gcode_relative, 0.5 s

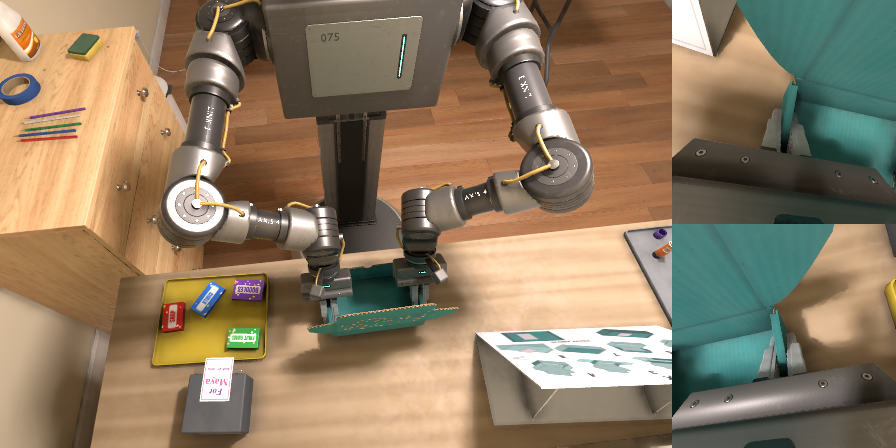R 534 -113 872, 60 2 -80, 4 -100 0, 9. L 517 97 877, 54 2 -84, 4 -100 0, 9. Base. Camera 793 -96 1775, -49 2 -87, 9 100 -3

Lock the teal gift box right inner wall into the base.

T1 G91 G1 X1.4 Y-0.1 Z-17.4 A0.2 B0.0 C0.2 S8.0
T2 G91 G1 X0.4 Y0.0 Z0.3 A0.1 B0.0 C-0.2 S0.0
M100 (base) 0.1 0.0 0.0
